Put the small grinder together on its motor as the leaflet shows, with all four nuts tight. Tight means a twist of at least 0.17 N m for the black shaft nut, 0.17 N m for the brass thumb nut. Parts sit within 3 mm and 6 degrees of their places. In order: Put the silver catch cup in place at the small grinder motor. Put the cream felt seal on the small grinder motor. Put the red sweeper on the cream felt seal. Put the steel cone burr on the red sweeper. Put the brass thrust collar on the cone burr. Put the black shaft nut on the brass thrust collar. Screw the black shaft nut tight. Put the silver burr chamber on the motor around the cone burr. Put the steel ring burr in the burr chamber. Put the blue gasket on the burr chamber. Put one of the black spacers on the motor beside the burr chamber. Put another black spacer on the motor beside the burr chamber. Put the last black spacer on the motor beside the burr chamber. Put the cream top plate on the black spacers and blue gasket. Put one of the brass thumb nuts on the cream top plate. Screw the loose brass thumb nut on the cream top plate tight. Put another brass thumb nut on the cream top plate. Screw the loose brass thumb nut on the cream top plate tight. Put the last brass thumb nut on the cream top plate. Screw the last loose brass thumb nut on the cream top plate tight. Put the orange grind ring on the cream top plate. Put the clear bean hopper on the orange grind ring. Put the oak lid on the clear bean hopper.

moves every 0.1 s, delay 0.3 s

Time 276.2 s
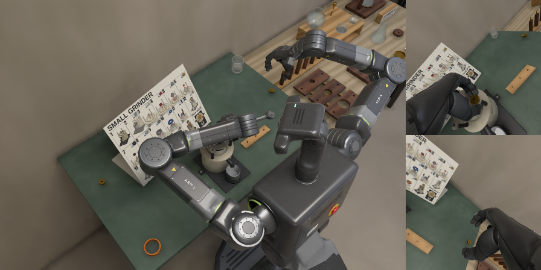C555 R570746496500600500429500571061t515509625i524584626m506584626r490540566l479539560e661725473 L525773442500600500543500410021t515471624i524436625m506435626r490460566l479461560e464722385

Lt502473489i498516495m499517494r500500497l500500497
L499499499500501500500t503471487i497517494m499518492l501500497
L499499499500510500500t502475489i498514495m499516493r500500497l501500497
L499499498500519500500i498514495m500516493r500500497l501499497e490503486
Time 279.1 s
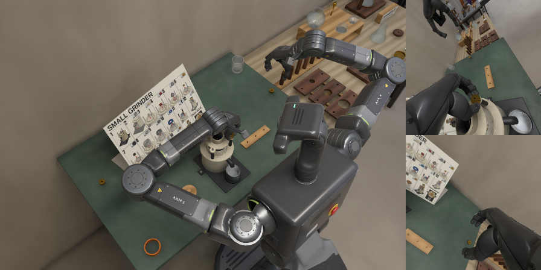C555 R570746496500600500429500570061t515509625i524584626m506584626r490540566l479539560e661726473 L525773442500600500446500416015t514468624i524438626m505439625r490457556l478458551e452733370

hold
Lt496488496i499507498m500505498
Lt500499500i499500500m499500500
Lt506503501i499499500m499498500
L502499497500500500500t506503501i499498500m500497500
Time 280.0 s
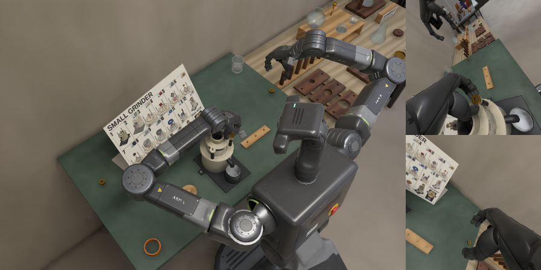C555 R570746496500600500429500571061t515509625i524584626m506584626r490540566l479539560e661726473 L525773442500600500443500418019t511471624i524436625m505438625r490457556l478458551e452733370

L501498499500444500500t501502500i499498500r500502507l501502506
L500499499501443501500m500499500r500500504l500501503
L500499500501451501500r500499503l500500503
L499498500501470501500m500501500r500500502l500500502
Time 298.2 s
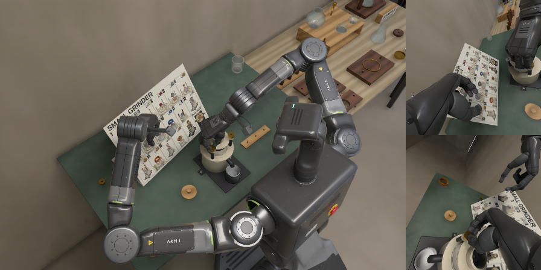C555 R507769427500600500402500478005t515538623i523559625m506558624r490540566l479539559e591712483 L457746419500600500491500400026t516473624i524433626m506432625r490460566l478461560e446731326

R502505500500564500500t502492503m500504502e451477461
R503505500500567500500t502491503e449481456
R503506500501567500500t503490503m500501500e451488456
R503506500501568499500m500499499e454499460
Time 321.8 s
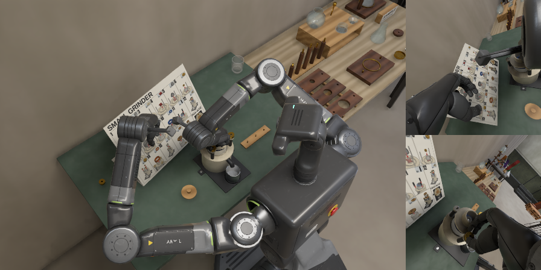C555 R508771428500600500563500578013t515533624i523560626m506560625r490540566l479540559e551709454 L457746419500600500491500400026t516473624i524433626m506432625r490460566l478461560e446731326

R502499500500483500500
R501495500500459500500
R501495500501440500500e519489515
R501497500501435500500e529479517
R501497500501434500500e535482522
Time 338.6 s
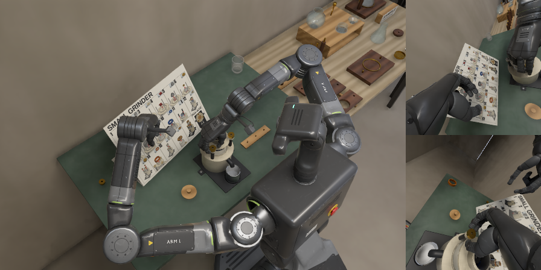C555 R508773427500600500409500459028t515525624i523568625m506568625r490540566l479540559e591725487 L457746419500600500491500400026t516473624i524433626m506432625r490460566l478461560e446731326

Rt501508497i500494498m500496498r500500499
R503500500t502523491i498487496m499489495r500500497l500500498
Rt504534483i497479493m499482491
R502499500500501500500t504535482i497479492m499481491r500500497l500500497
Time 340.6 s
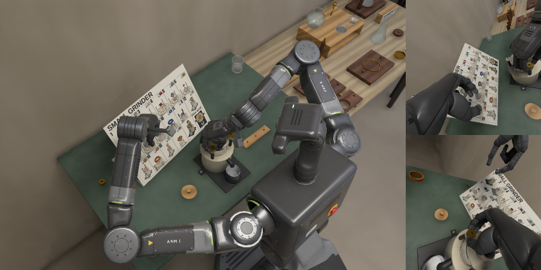C555 R508773427500600500401500516015t515533623i524564625m506563625r490542556l478542551e586716483 L457746419500600500491500400026t516473624i524433626m506432625r490460566l478461560e446731326

hold
R502499500500510500500
R502499500500520500500
R501499500500527500500
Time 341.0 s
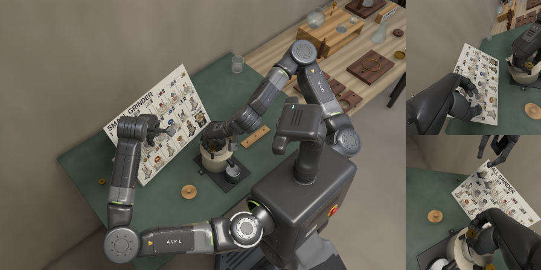C555 R508773427500600500405500531015t516533624i523564625m505562624r490543556l478542551e582713480 L457746419500600500491500400026t516473624i524433626m506432625r490460566l478461560e446731326

R501499500500526500500
R501499500500517500500
hold
Rt501526489m501489495
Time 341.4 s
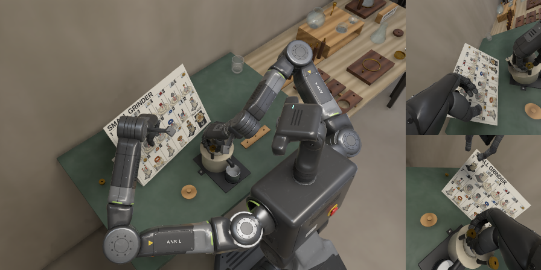C555 R508773427500600500416500554015t516533624i523564625m505561624r490543556l478542551e577711477 L457746419500600500491500400026t516473624i524433626m506432625r490460566l478461560e446731326

hold
R502499500
Rt500514496i499492498m500495498
Rt500501500i500499500m499500500
Rt500499500i500501500m499501500
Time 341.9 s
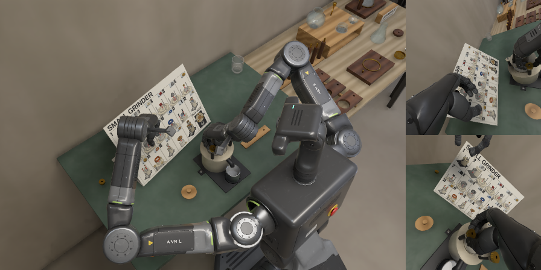C555 R508773427500600500422500563015t516533624i523564625m506562624r490543556l478542551e574709474 L457746419500600500491500400026t516473624i524433626m506432625r490460566l478461560e446731326

Rt500499500i499502500m500501500
R502499500500491500500t500498500i499502500m500502500
R502499500500474500500t500498500i499502500m500503500
R502499501500461500500t500496500i500503500m500504500
R501499501500454501500t500498499
R501499501500454501500t500497500i500500499r500499501l500499501e532519520
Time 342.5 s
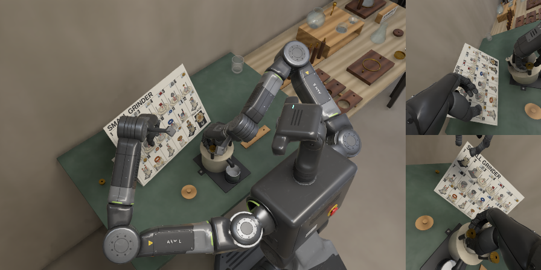C555 R508773427500600500420500560020t516531624i523567626m505564625r490543556l478542551e575709475 L457746419500600500491500400026t516473624i524433626m506432625r490460566l478461560e446731326

R501499500500453501500t499498500i500499500m501500500r500500503
R501498500500463501500r500498506l501498505
R501499500499479501500m501500500r500499503l500499504
Rr500499502l500499503
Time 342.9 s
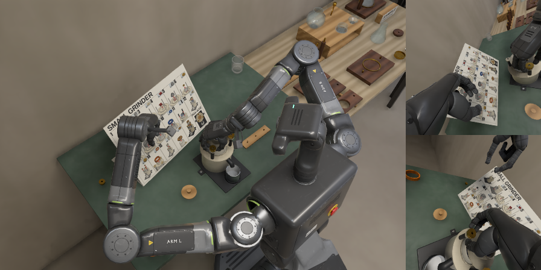C555 R508773427501600500401501515026t516528624i523569626m505567625r490543556l478542551e587717483 L457746419500600500491500400026t516473624i524433626m506432625r490460566l478461560e446731326

Rr500500502l500500502
Rm500501501
R501499500500500500500t499501501i501496500m500498501r500499505l501500504
Rt499504500i501494499m500496500
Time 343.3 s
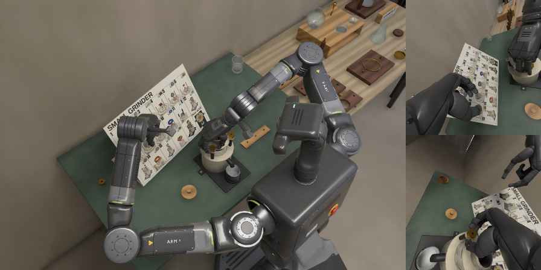C555 R508773427500600500403500474027t516526624i523568626m506567625r490541561l478540555e591721486 L457746419500600500491500400026t516473624i524433626m506432625r490460566l478461560e446731326

R501499500500499500500i500494500m500494500
R502499500t500505500i500499500m500494500
Rt500504500m500500499
Rt501500500i500497499m500498499
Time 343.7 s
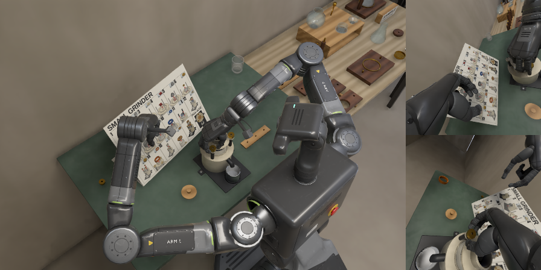C555 R508773427500600500404500474023t515528624i524565625m506566626r490540566l479539559e591721486 L457746419500600500491500400026t516473624i524433626m506432625r490460566l478461560e446731326

Rt502514495i498489497m500490496r500500498l500500499
Rt503528488i497482494m499482493r500500497l500500497
R502499500500502500500t505537481i496477491m499478489l501500497
R502499500500513500500r500500497
R502499500500526500500r500500497l501501498
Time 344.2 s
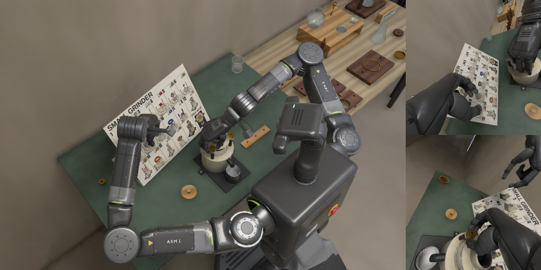C555 R508773427500600500404500473018t515531624i524564626m506565626r490540566l479539559e591721486 L457746419500600500491500400026t516473624i524433626m506432625r490460566l478461560e446731326

R502499499500534500500t504535482i497479492l500500498
R502499499500536500500t504533484i497481492m495480490r500500497l500500498
R502499499500535499500t504530487i497483494m495482492l500500498
R502499500501533500500t504527489i497486495m497483493r500501497l500501498
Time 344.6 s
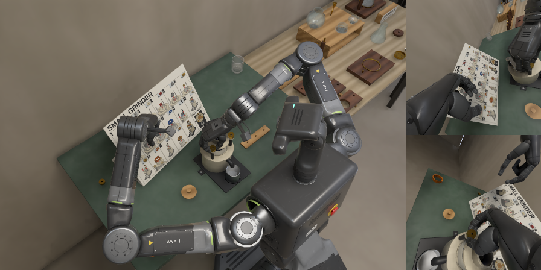C555 R508773427500600500401500488016t516533624i524562625m510564625r490540562l479540556e590719485 L457746419500600500491500400026t516473624i524433626m506432625r490460566l478461560e446730326

R502499500501522500500t503520493i498489496m500488495l500501498
Rt503515495i498490497m501491497r500501498l500501498
Rt503514495i498491497r499501498
Rt503516495l500501499
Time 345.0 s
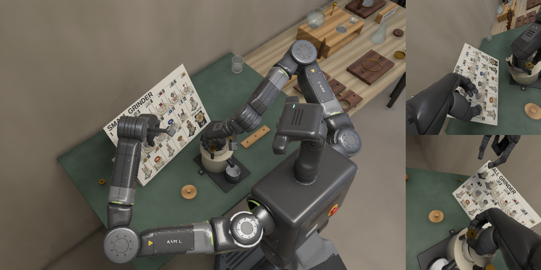C555 R508773427500600500406500534014t514533623i524562626m505562625r490540559l479540553e581713480 L457746419500600500491500400026t516473624i524433626m506432625r490460566l478461560e446730326

R502499500500500500500t503519493i497488496m499489495r499501499l500501499
R502499500500505500500t504526489i496485494m499485493r500502499e496494495
R502499499500515500500t504528489i496484494
R502499500500522500500t504529487i496483493m500485492
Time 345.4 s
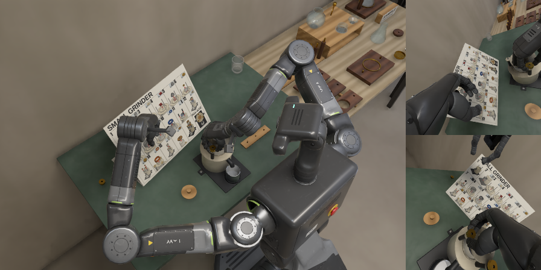C555 R508773427500600500409500542016t515532624i525562626m506563626r490542556l478541551e579712479 L457746419500600500491500400026t516473624i524433626m506432625r490460566l478461560e446730326

R502499500500526500500t504531486i497482493m500484492
R502499500500521500500t504530487
Rt504529487m499485493
Rt504527488i496484494
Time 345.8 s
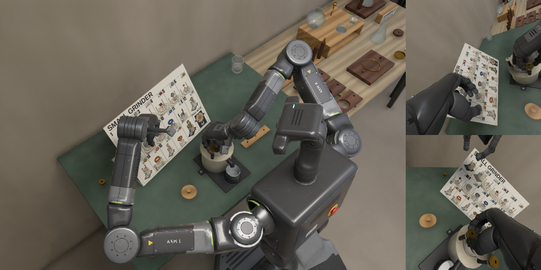C555 R508773427500600500417500556015t515533624i524562625m506562625r490543556l478542551e576709476 L457746419500600500491500400026t516473624i524433626m506432625r490460566l478461560e446731326

Rt504526490i496485495m499486494
Rt504524491m501488495
Rt503518493i497489496m501491496
Rt501506498i499496499m500497499
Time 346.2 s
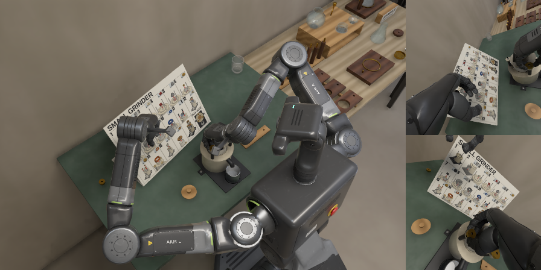C555 R508773427500600500429500570014t515533623i526562625m505561625r490543556l478542551e572708472 L457746419500600500491500400026t516473624i524433626m506432625r490460566l478461560e446731326

Rt499500500i500500499m499500500
Rt500499500i500501500m499501500
R501499500500496500500t500499500i500502500m499502500
R501499500500479500500t500498500i500502500m500502500
R502499500500460500500t500495500i499505500m500505500r500499501l500499501
R503499501500448500500t500495500m501506500r500499502
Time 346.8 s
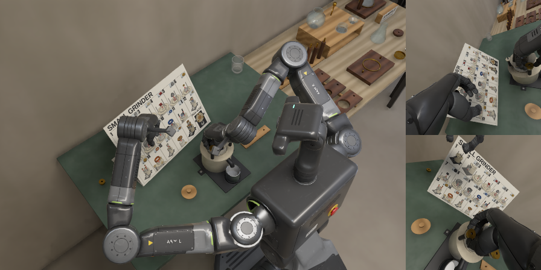C555 R508773427500600500429500570018t515531624i526564625m505563625r490543556l478542551e572708472 L457746419500600500491500400026t516473624i524433626m506432625r490460566l478461560e446731326

R502499501500445500500i498503500m502505500r500498506l501498505
R501499501500447500500m501501500r500499504l501499503e535517520
R501498500499451501500m501499500r500498506l501499506
R500497500499463501500r500499505l500499504
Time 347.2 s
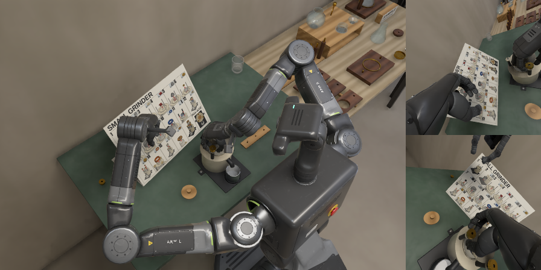C555 R508773427501600500406501534026t515527624i525568626m505568625r490542557l478541551e581713480 L457746419500600500491500400026t516473624i524433626m506432625r490460566l478461560e446731326

R500498500499480501500l500499504
hold
Rr500500501
Rt500500501
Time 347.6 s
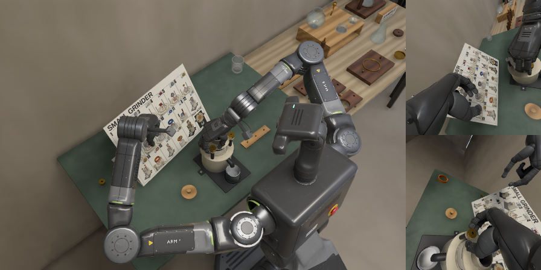C555 R508773427501600501403501476029t515525624i524569625m506569625r490540563l479540557e591720486 L457746419500600500491500400026t516473624i524433626m506432625r490460566l478461560e446731326

Rt500501501i500497500m500497500
Rt500504500i500494500m500495500
Rt500506500m500495500
Rt500506500i500494500m500495500
R502499500i499499500m500500499
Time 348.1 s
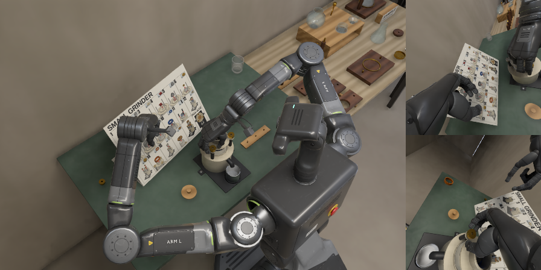C555 R508773427500600500406500465028t515525625i524568626m506568625r490540566l478539559e591721486 L457746419500600500491500400026t516473624i524433626m506432625r490460566l478461560e446731326

R502499500500499500500t501506498i499495498m500496498
Rt502521492i498488496m499489495r500500498l501501498
R502499500t504531486i497481493m499482492r500500497
R502499500500503500500t504533485i497480493m499482492l501501497
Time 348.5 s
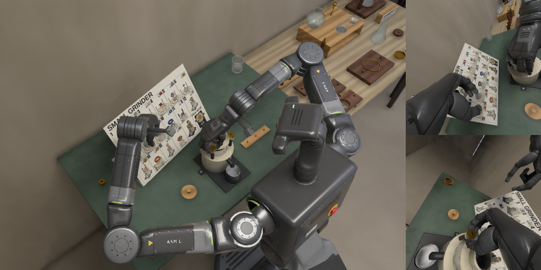C555 R508773427500600500406500465020t515530625i524564626m506564626r490540566l478539559e591721486 L457746419500600500491500400026t516473624i524433626m506432625r490460566l478461560e446731326

R502499500500514500500t505533485r500500497
R502498499500526500500t505532485r500500497l500500498e495481493
R502498499500533500500t505530487i496482493m500485493l500500498
R502499499500535500500t505526489i496484494m500486494r500500497l500500498
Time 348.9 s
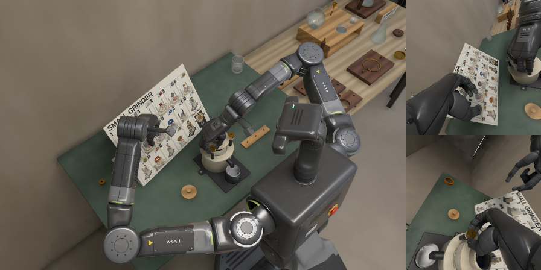C555 R508773427500600500406500465016t514533624i524563625m506563625r490540564l479540558e591721486 L457746419500600500491500400026t516473624i524433626m506432625r490460566l478461560e446731326

R502499499500535500500t505523491i497485495m500487495l500501498
R502499499501533500500t504521492i498487495m499489495r500501497l500501498
R502499500501522500500t504519493m499490496l500501498
Rt504518494i497488496l500501498
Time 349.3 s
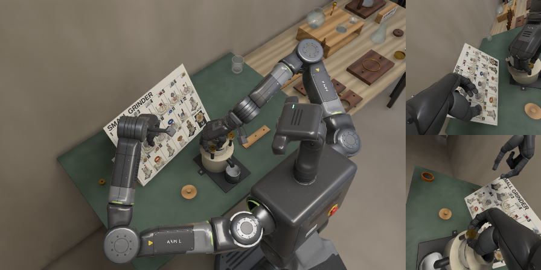C555 R508773427500600499400500503015t514533624i524563626m506563625r490540560l479540555e588714483 L457746419500600500491500400026t516473624i524433626m506432625r490460566l478461560e446731326

Rt503515495i497490497m500492497r500501498
hold
Rt503519493i498488496m500491496r499501499
R502499500500506500500t504525490i498484494m500488494r499502500
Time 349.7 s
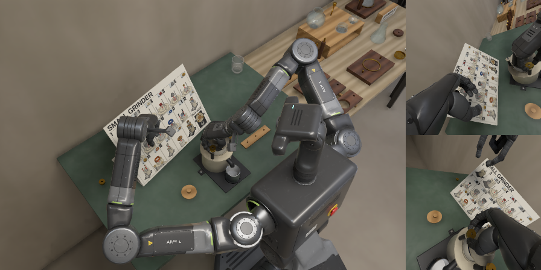C555 R508773427500600500406500533016t514532624i525563625m506563625r490541558l478541552e582710479 L457746419500600500491500400026t516473624i524433626m506432625r490460566l478461560e446731326

R502499500500515500500t504526489m500487494
R502499499500522500500t504528489i497482494m499486494
R502498499500525500500t504525491i497484495m499487495r500500499
R502498499500521500500t504521493i497486496m499489496
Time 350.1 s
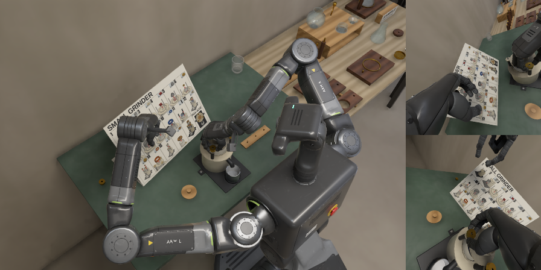C555 R508773427500600500407500536016t515532624i524563625m506562625r490542556l478542551e582710479 L457746419500600500491500400026t516473624i524433626m506432625r490460566l478461560e446731326

R502499500500512500500t504522492i497485495m500488495
R502499500t504517494i497488496m500491496
hold
hold
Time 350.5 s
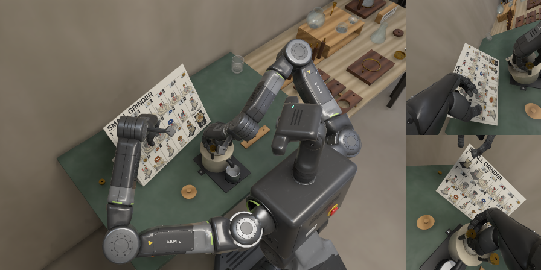C555 R508773427500600500419500559016t514532624i525563626m506563625r490543556l478542551e575706474 L457746419500600500491500400026t516473624i524433626m506432625r490460566l478461560e446731326

Rt503514496i498491497m499493497
Rt501505499i499497499m500497499
Rt500499500i500501500m500501500
R502499500500496500500t500499500i500501500m500501500
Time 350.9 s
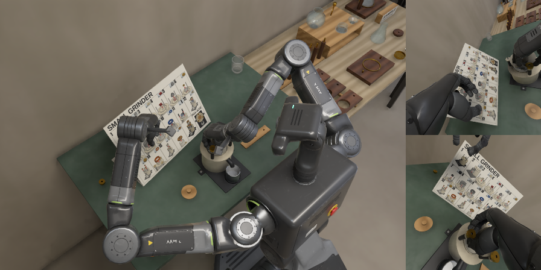C555 R508773427500600500423500564017t514532624i524563626m506563625r490543556l478542551e574706473 L457746419500600500491500400026t516473624i524433626m506432625r490460566l478461560e446731326

R502499500500482500500t500498500i500502500m500502500e515502510
R502499500500467500500t500498500i500502500m500502500
R502499501500457500500t500496500i500505500m500505500r500499501l500499501
R502499501500454500500t501496500i499504499m500504500r500499502l500500503
R501499501500453501500i499502499m500502500r500498506l501498505
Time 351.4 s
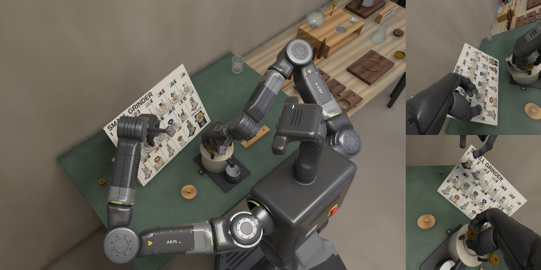C555 R508773427500600500415500552021t514530624i525566626m506565626r490543556l478542551e576707474 L457746419500600500491500400026t516473624i524433626m506432625r490460566l478461560e446731326

R501498500499456501500i499499499r500499504l500499503
R500498501499471501500i500499500m500499500r500497504l501498505
Ri500499500r500498503
R501499500500497501500r500499503l501499503
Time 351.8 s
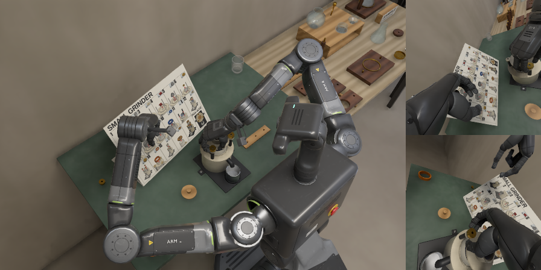C555 R508773427501600501400501494029t514526624i524570625m506569626r490541560l478540555e588714483 L457746419500600500491500400026t516473624i524433626m506432625r490460566l478461560e446731326

Rl500500502
Rr500500502
Rr500501502
Rt501504500i500495500m500494499
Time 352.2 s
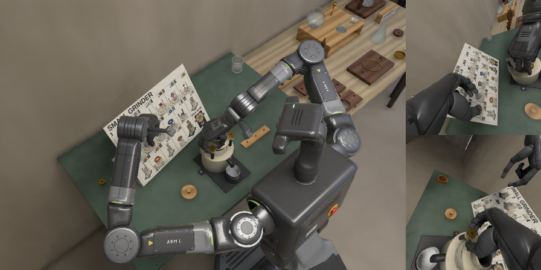C555 R508773427500600500403500475028t514526624i524569625m506568626r490539564l479539559e591718485 L457746419500600500491500400026t516473624i524433626m506432625r490460566l478461560e446731326

Ri500491500
Ri500496500m500495500
Rt500503500i500501500m500501500
Rt500503500
Rt500503500
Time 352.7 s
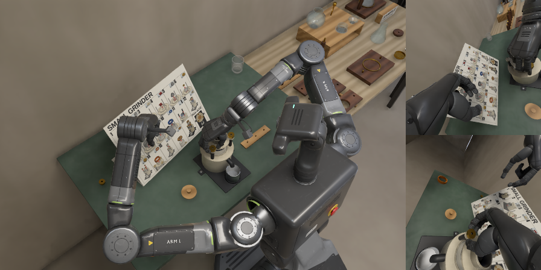C555 R508773427500600500403499475021t515529624i524565626m506564625r490540566l478539560e591719485 L457746419500600500491500400026t516473624i524433626m506432625r490460566l478461560e446731326

Rt500504500
Rt501512497i499492498m500493498r500500499l501500499
R501500499500507499500t502522492i498486496m499487495r500500497l501500497
R501500499500519499500t503522491i498486496
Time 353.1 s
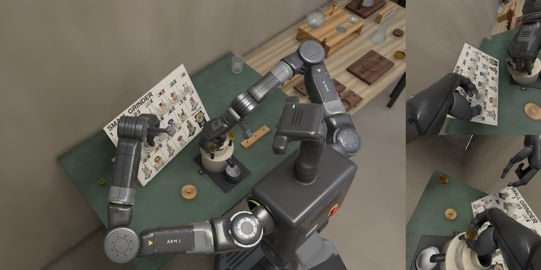C555 R508773427500600500403500475020t515531624i524567626m506566625r490540566l478539560e591718485 L457746419500600500491500400026t516473624i524433626m506432625r490460566l478461560e446731326

R502499499500530500500t504526489i498485495m499487495r500500497l501500497
R502499499500534501500t505526488r500500497l501500497e484480487
R501499499500535500500t506528488i497484495m500486494
R501499500500535500500m500485494r500500497l500500498
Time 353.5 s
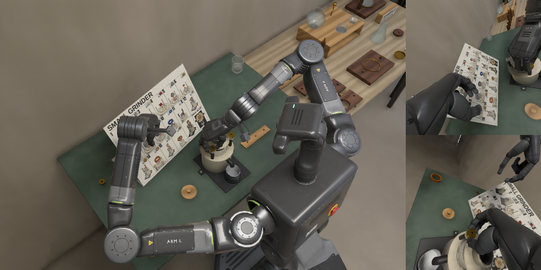C555 R508773427501600500400501491016t513533624i524564625m506564625r490540563l479539557e590717485 L457746419500600500491500400026t516473624i524433626m506432625r490460566l478461560e446731326

R501499500501528500500t509532485i497482494m500483492r500501497l500500498
R502499500501515500500t510535483i497481493m499481492l500500498
Rt511534483i497482493m498482492r500501498l500501498
R502499501500501500500t511532485i497484494r500501498
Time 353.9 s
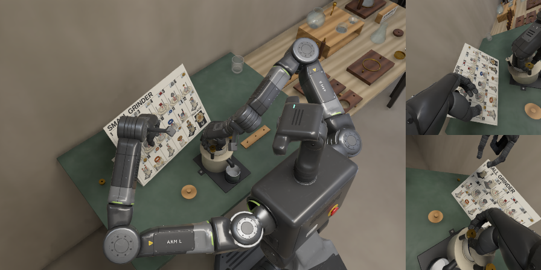C555 R508773427500600499405500531015t511534623i524563625m506564625r490540560l479539555e583710479 L457746419500600500491500400026t516473624i524433626m506432625r490460566l478461560e446731326

Rt511530486i497485494m499484493l500501499
R501499500500502500500t511528488i497485495m501487494r499501499l500501499
R501499499500510500500t509526489m501491496r499501499
R500499499500519500500t509525490i496485495m501492496l500501499
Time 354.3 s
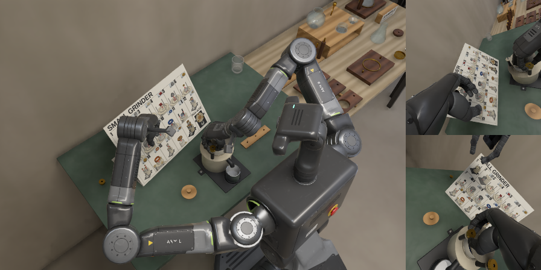C555 R508773427500600500410500543013t512534623i525563625m504561624r490541557l479540552e580708477 L457746419500600500491500400026t516473624i524433626m506432625r490460566l478461560e446731326

R500499498500525500500t509524490r500502499
R500499499500525500500t509523491e480489482
R500499499500517500500t510523491i496486495r500501500
Rt511523491
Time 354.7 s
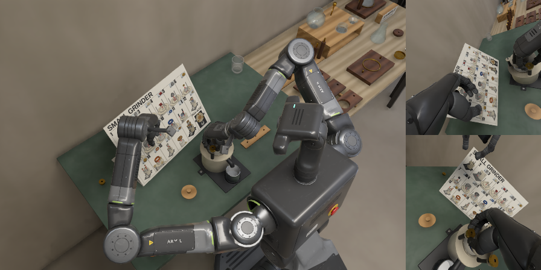C555 R508773427500600500418500557014t512534623i525564626m506561624r490542556l478541551e577707475 L457746419500600500491500400026t516473624i524433626m506432625r490460566l478461560e446731326

Rt512523491i497486495
hold
Rt513524490i497485495
Rt506513496i498493498m500495498
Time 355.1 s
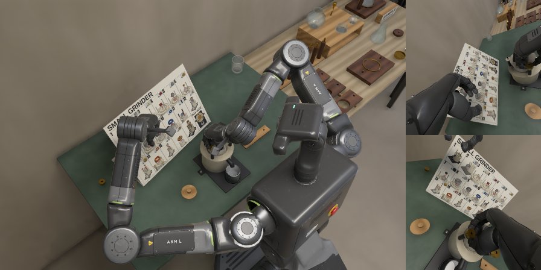C555 R508773427500600500430500572014t511534623i524564625m506561624r490543556l478542551e572704470 L457746419500600500491500400026t516473624i524433626m506432625r490460566l478461560e446731326

Rt499500500i499500500m499500500
R500499499499500500500t500499500i500501500m500501500
R501499499t501499500i500502500m500502500
R502499500500488500500t501499500i500502500m501502500
R502499500500466500500t501498500i500503500m500503500
R501499500500450500500t503494500i499504500m500506500r500498503l500499503
